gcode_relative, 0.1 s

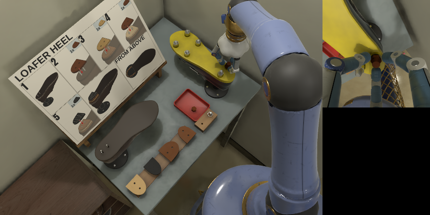R 428 -273 162, -1 0 -100, -90 -43 1, 23, tips 0 -19 147, 16 10 146, -17 10 147. Base. Camera 206 227 1008, 30 -26 -92, -74 -68 -5

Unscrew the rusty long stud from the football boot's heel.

G91 G1 X0.1 Y0.0 Z-1.1 A0.1 B0.0 C-4.6 S22.4
